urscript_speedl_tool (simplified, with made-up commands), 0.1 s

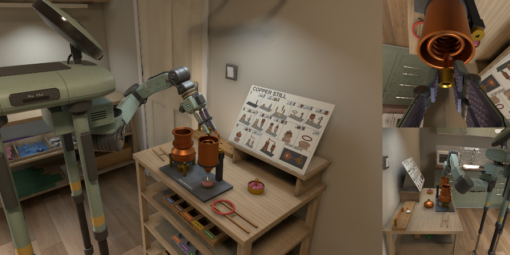R 67 433 1044, 47 81 -35, 60 -1 80, 20. Base. Camera 715, 0 38 93, 100 0 0

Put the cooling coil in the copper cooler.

speedl(in_tool([0.013, 0.000, 0.020, 0.00, 0.00, 0.00]), a=5)
rq_move(231)
set_base([0.000, 0.000, 0.00])
